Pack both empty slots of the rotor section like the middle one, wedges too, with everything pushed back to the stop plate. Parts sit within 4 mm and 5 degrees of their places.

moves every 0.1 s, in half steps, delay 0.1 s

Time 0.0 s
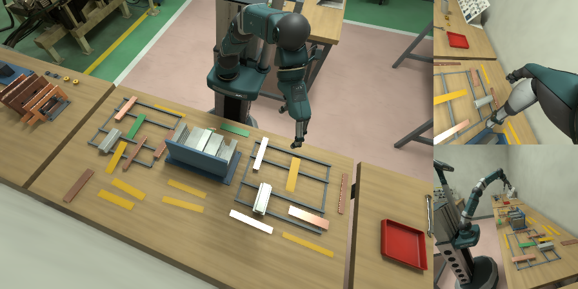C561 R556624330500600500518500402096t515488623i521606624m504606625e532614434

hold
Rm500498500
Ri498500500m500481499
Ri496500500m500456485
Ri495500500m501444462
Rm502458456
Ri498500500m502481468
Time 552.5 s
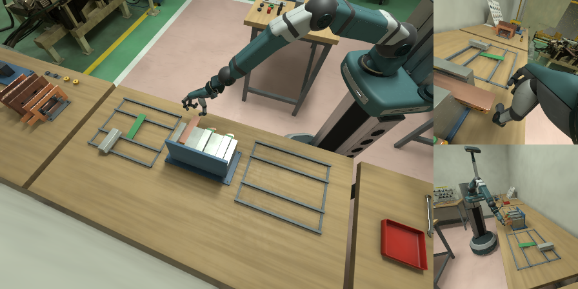C561 R478692397479589459412500547033t516513609i515580610m506543574e585592412

R484498463501494502500
R486498469500496500500
R489494474500496500500
R492494482
R493496485500498500500t500499500
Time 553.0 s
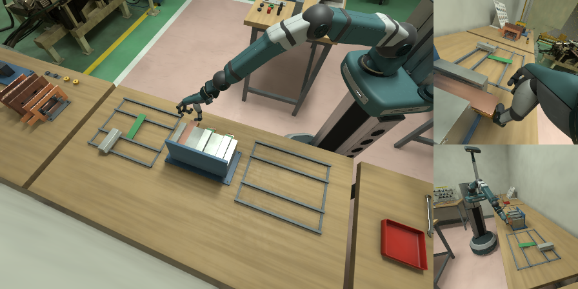C561 R474692389480589459410500543033t515514609i515580610m506543574e584597408

R497500491
R497500492
hold
Rt502500501
hold
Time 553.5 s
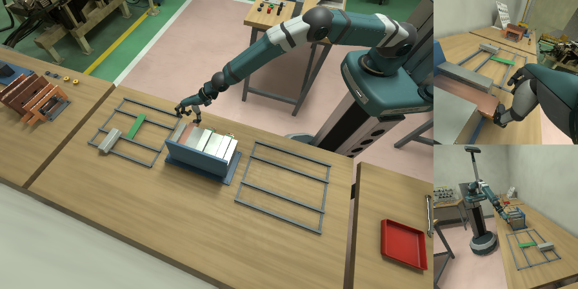C561 R473691386481589458409500542033t513513609i515580610m506543574e584598407

hold
R504496511t503499500
R507492521503500501500t504499500
R508484523
R507480515t499500500
R503486508
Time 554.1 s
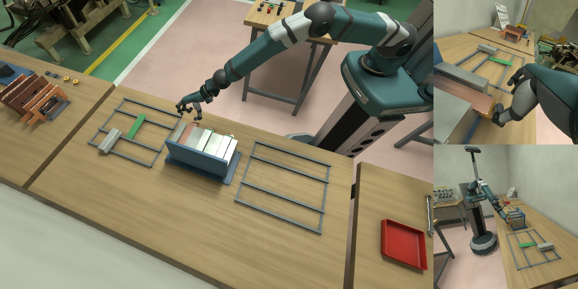C561 R474689389480589460409499542034t517513609i515580610m506543574e584595408

hold
hold
R500498500
R500498500500500500500
Rt501499504i500503505
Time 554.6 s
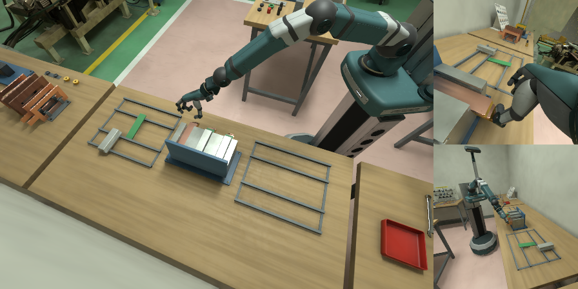C561 R474687390480589460409499542034t515513609i515580610m506543574e585593409

Rt502493510i499511512
Rt499484513i499520513
Rt499478510i500518508
Rt500483504i501513501
Rt500490500i501505500
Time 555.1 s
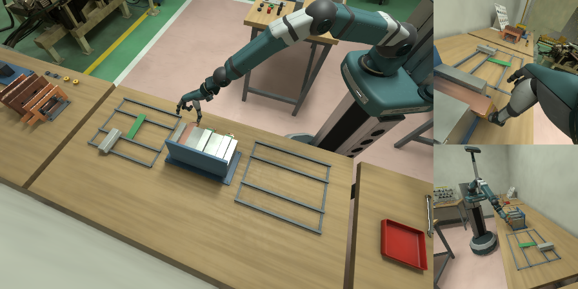C561 R474687390480589460409499542064t515494624i514602624m506543574e585593409

hold
hold
hold
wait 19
R500490500t500510502i500491502
R500478500t500516502i500484502
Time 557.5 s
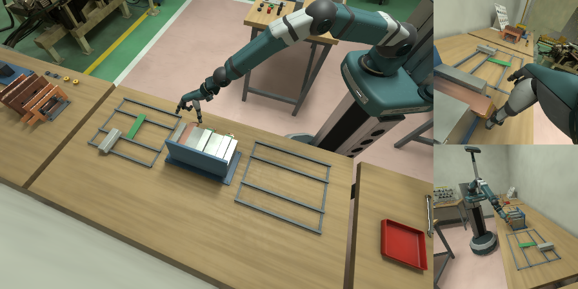C561 R474687390480589460409499542071t515488623i515605624m506543574e585593409

R500472500t500515501i500485501
R502476499t500510500i500489500
R500484500t500509499i500490499
Rt500511500i500490500
Rt500503500i500498500
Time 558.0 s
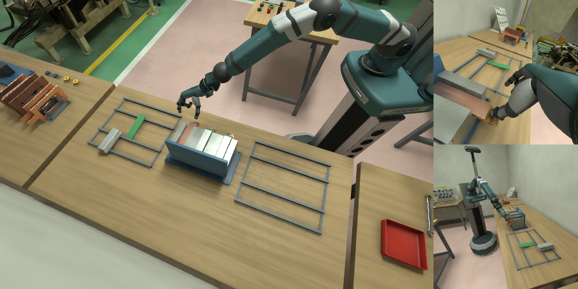C561 R474682390480589460409499542041t515508625i515583625m506543574e586589409

Rt500507500i500494500m500500497
Rt500502500i500498500m500500501
Rm500500501
Ri500498500m500500501 B500500495
Rt500505499i500494499m500500498 B500500481
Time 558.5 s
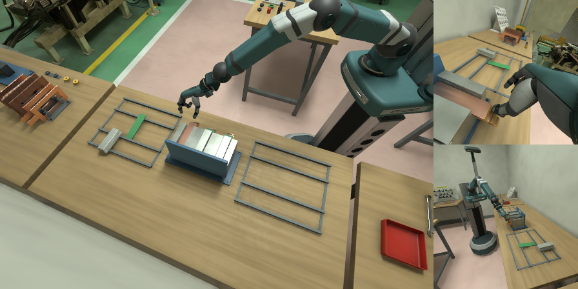C561 R474682390480589460409499542032t515514625i515578625m506543574e586589409

R501500502t500501500i500501500m499500500 B500500462
R499500504i500502500m500500501 B500500447
R499500504 B500500441
B500500444
B500500456
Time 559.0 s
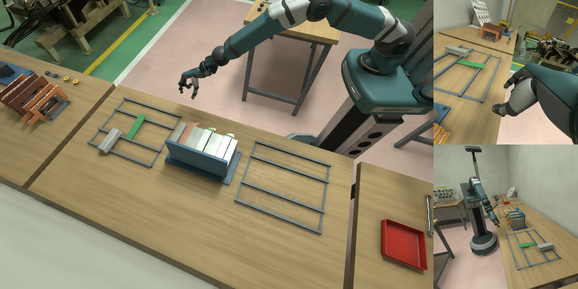C561 R472682423474589463417499556031t515515625i515578625m506543574e586589422

B500500475
R501500497 B503500492
R501500496 B513500498
B527500497
B541500495
